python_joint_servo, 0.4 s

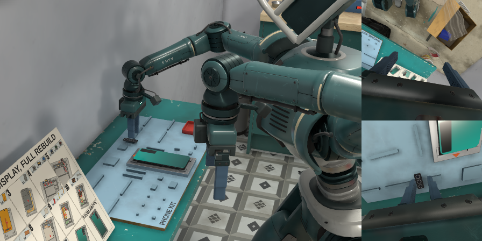R joints 85 66 -103 86 -91 72 -140, 466 -423 837, 0 0 -100, 34 94 0, 28. L joints -6 123 26 128 -53 84 -134, 307 282 1098, 0 0 -100, 0 100 0, 110. Torso joints 381. Base. Camera 456 1147 1625, -8 -90 -43, -100 7 4
right.servo_j([1.479, 1.154, -1.801, 1.505, -1.584, 1.254, -2.436])
right.gripper.move(0.028)
left.servo_j([-0.103, 2.141, 0.462, 2.240, -0.928, 1.458, -2.344])
left.gripper.move(0.110)
torso.move(0.381)
base.move(0.000, 0.000, 0.000)

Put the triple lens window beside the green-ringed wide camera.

right.servo_j([1.444, 1.124, -1.800, 1.410, -1.573, 1.221, -2.499])
